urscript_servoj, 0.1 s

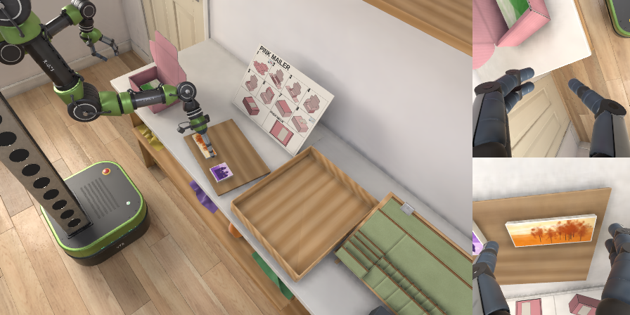R joints 18 4 84 -40 -78 -90, 481 -422 48, 12 -2 -99, 18 98 0, 126, tips 0 -86 139, 12 85 140, -12 85 140. L joints 7 -13 115 -5 -112 -43, 408 221 124, 38 -31 -87, -74 46 -49, 49, tips 0 34 145, 12 -33 147, -12 -33 147. Torso joints 731. Base. Camera 9 -1153 1089, 40 45 -80, 77 -63 4
servoj([0.3172, 0.0719, 1.4583, -0.6938, -1.3542, -1.5715]) # right
rq_move(0) # right
set_thumb([0.000, -0.086, 0.139]) # right
set_index([0.012, 0.085, 0.140]) # right
set_middle([-0.012, 0.085, 0.140]) # right
servoj([0.1245, -0.2267, 2.0077, -0.0897, -1.9523, -0.7442]) # left
rq_move(155) # left
set_thumb([0.000, 0.034, 0.145]) # left
set_index([0.012, -0.033, 0.147]) # left
set_middle([-0.012, -0.033, 0.147]) # left
set_torso([0.731])
set_base([0.000, 0.000, 0.0000])

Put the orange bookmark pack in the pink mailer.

servoj([0.3189, 0.0794, 1.3909, -0.7032, -1.3052, -1.5321]) # right
set_thumb([0.000, -0.086, 0.138]) # right
set_thumb([0.000, 0.034, 0.146]) # left
set_base([0.000, 0.000, -0.0004])
